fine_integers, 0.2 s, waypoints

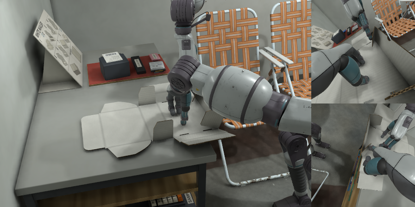R 563 -199 883, -13 -44 -89, 25 85 -46, 0, tips 36 102 108, 36 180 115, 7 50 80. L 673 28 823, 0 0 -100, -5 100 0, 50, tips 22 -23 153, 30 -93 155, 6 -93 154. Base. Camera 957 1006 1470, -17 -85 -50, -97 23 -6
56332,-19876,88295,-4219,-29622,7169,0,3578,10218,10804,3624,18010,11547,741,4961,8017,67321,2809,82320,-769,31382,-63,4988,2156,-2302,15299,2987,-9337,15480,624,-9323,15436,0,0,0

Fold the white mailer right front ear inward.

54710,-18436,87540,-3786,-29447,7913,0,3547,10215,10804,4024,17510,12347,743,4963,8008,67166,2853,81545,-554,31374,14,4980,2300,-2270,15305,3013,-9350,15512,628,-9320,15434,-4,-25,-1
